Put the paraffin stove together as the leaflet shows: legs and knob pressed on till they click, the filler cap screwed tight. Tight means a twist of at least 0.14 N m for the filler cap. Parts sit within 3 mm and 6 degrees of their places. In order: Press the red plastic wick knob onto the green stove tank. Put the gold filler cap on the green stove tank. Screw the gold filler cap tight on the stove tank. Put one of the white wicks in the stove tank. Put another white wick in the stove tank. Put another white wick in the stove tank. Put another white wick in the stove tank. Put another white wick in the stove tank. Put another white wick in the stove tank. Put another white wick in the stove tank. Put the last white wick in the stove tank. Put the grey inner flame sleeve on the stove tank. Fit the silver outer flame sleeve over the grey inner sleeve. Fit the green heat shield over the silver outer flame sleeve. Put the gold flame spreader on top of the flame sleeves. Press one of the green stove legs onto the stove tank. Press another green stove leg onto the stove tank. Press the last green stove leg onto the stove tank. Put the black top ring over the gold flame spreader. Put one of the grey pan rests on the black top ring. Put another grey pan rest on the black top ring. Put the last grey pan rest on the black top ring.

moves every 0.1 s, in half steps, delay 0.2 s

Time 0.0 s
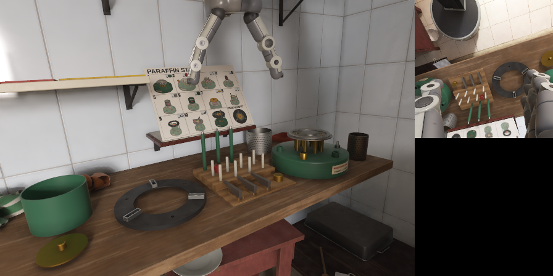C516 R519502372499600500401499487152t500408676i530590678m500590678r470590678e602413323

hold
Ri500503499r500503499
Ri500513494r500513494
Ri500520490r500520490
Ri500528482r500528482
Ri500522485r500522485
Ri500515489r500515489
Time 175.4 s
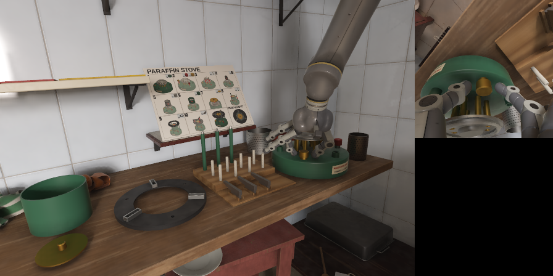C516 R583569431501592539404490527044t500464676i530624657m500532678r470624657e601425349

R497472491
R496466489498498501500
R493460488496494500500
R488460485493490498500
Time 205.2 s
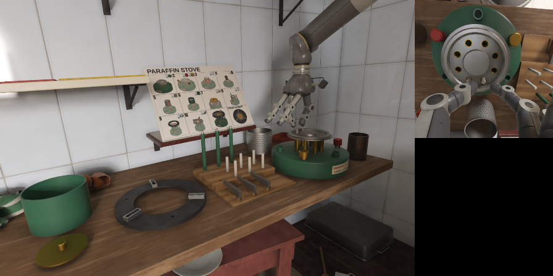C516 R588549462496600499412496453023t500476676i530624657m500522678r470624657e622447375

R441488449
R433496440501500497500e480470473
R428504439501500497500
R428508444
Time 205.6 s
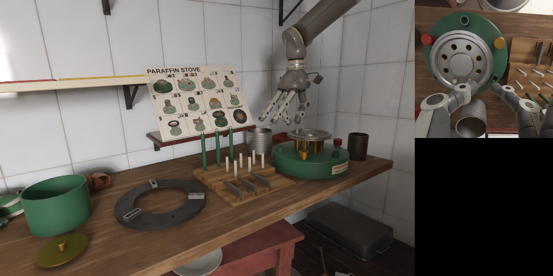C516 R578545453498600499412498453023t500476676i530624657m500522678r470624657e617440369

R424510449499498498500
R421512453
R414514453
R410516452
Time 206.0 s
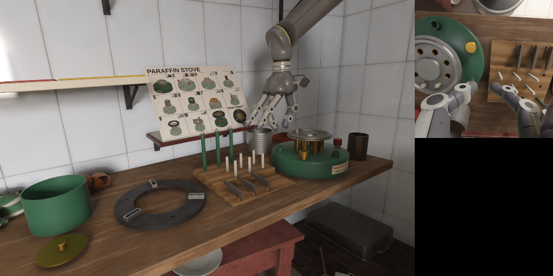C516 R561547440500600500412500452023t500476676i530624657m500522678r470624657e610437366

R413518455
R422522461
R428524471
R432526485
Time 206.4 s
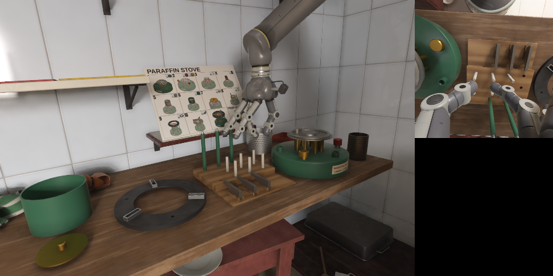C516 R542551430500600500412500452023t500476676i530624657m500522678r470624657e600439365

R440532493
R448538498
R462538501
R477532502
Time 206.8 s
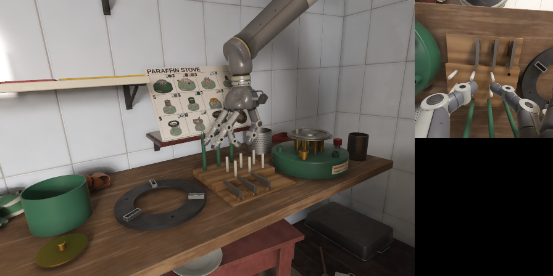C516 R528558427500600499412500452023t500476676i530624657m500522678r470624657e592445368

R490524502
R497516499
R499508498
hold
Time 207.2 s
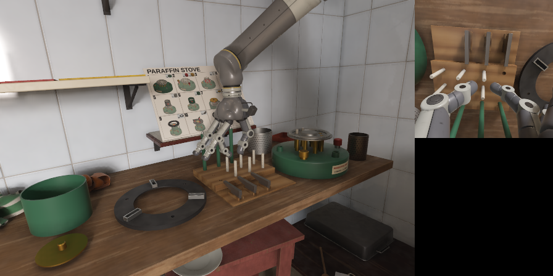C516 R523564427500600500412500452023t500476676i530624657m500522678r470624657e589449370

hold
hold
R502502499
R502504499
R500506500
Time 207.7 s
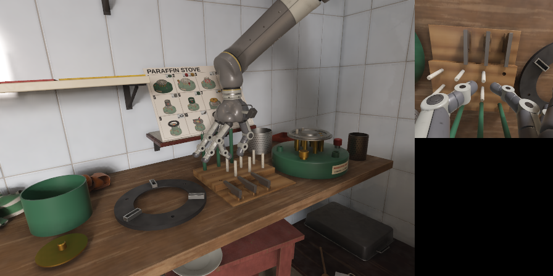C516 R523565427500600500412500452023t500476676i530624657m500522678r470624657e589449370

R500510500
R502512499
R501510497501502502500
R502510499
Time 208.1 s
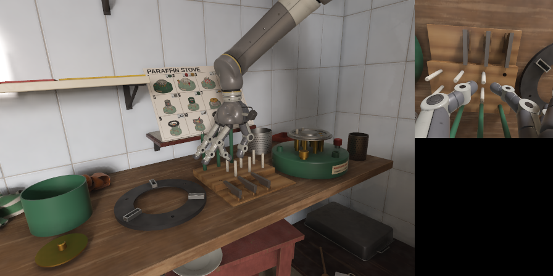C516 R523567427500600500412500452023t500476676i530624657m500522678r470624657e589450371

R500510500
R500510500
R500510500
R502510499
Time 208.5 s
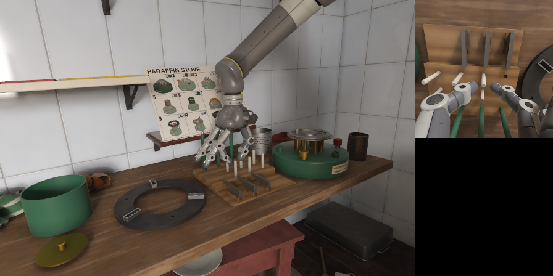C516 R523569427499600500412499453023t500476676i530624657m500522678r470624657e589451372

R502512499
R502512499
R502510499
R502506499
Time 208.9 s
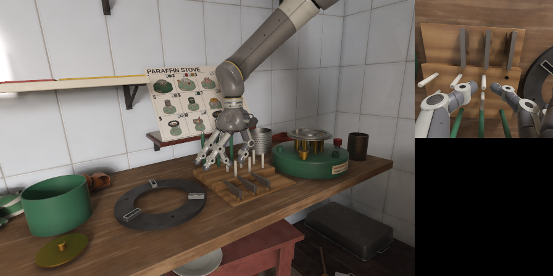C516 R524572427499600500412499453023t500476676i530624657m500522678r470624657e588451372

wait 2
R500500500
hold
Rt500503500m500497500
Rt500505500m500495500
hold
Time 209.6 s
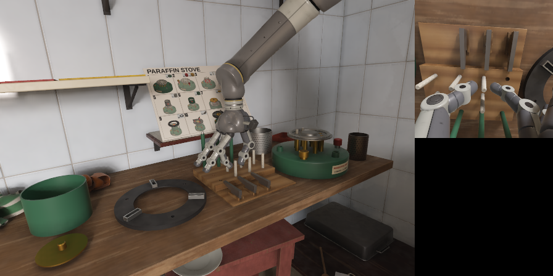C516 R524573427499600500412499453023t500476676i530624657m500522678r470624657e588452372

Rt500505500m500495500
Rt500505500m500495500
Rt500505500m500495500
Rt500505500m500495500
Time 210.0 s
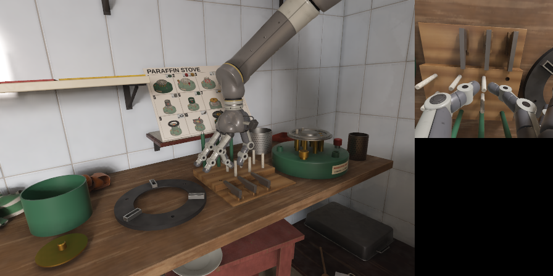C516 R524573427499600500412499453013t500481676i530624657m500517678r470624657e588452372

Rt500499500m500499500
Rt500503499i500499501m500494498r500499501
Rt500506497i500494505m500489495r500496504
Rt500510496i500493506m500485493r500491507
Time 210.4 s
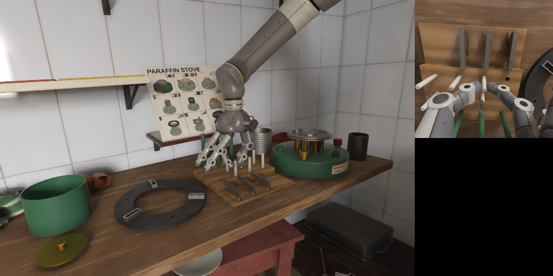C516 R524573427499600500412499453008t500483676i530624657m500514678r470624657e588452372

Ri500492506m500487494r500491507
Ri500492506m500486494r500492506
Ri500492506r500492506
Ri500492505r500492505
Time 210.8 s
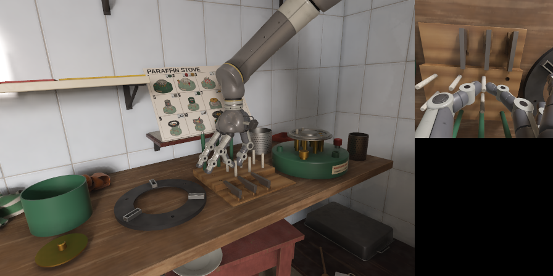C516 R524573427499600500412499453005t500484675i530616664m500512678r470615665e588452372

Ri500492505r500492505
Ri500492505r500492505
Ri500492505r500492505
R500496500i500492505r500493504
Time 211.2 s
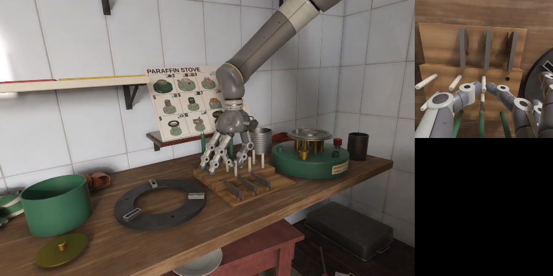C516 R524573427499600500412499453005t500484675i530607669m500512678r470607670e588452372

R500492500i500492504
R500484500
R500478500r500498501
R500468500i500497501
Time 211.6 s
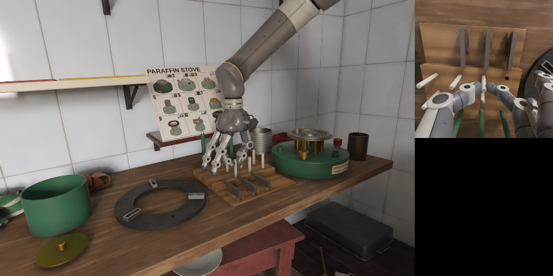C516 R524571427499600500412499453005t500484675i530597675m500512678r470599675e589451372

R501458502
R500446500
R499440498
R508434499
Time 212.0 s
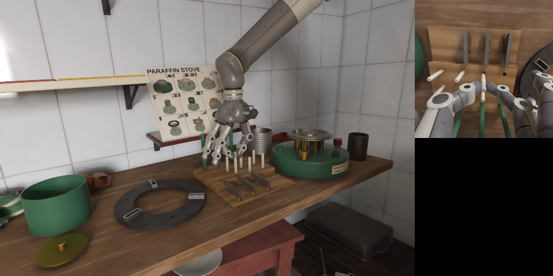C516 R524562427499600500412499453005t500484675i530594676m500512678r470598675e590447369

R520434503
R540440509
R558448513
R574452515499500498500
